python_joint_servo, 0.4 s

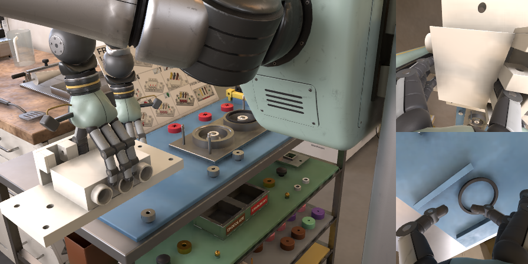R joints 92 1 -120 61 -64 22 3, 592 -11 54, -10 5 -99, -86 49 11, 40, tips 0 -35 133, 23 102 129, 0 23 131, -23 100 131. L joints 115 47 -118 130 -74 16 -11, 380 220 178, -15 0 -99, 99 -1 -15, 116, tips 0 64 146, 23 -53 147, 0 -70 147, -23 -53 147. Torso joints 855. Base. Camera -230 630 566, 61 -67 -42, -75 -66 -4
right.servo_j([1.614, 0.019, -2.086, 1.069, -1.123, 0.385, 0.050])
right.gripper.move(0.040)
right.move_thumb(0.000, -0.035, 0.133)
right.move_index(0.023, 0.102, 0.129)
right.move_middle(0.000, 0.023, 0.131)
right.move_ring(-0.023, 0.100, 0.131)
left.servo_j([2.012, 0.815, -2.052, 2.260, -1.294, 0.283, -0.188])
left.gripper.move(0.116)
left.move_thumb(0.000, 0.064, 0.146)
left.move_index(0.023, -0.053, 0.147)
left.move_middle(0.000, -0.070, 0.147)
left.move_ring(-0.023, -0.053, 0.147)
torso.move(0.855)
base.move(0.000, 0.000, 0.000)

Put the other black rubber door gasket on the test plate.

right.servo_j([1.582, -0.005, -2.101, 1.019, -1.102, 0.378, 0.039])
right.gripper.move(0.025)
right.move_thumb(0.000, -0.024, 0.129)
right.move_middle(0.000, 0.019, 0.131)
right.move_ring(-0.023, 0.103, 0.128)
left.servo_j([2.023, 0.820, -2.045, 2.273, -1.297, 0.281, -0.179])
left.gripper.move(0.101)
left.move_thumb(0.000, 0.041, 0.149)
left.move_index(0.023, -0.039, 0.147)
left.move_middle(0.000, -0.054, 0.151)
left.move_ring(-0.023, -0.037, 0.147)
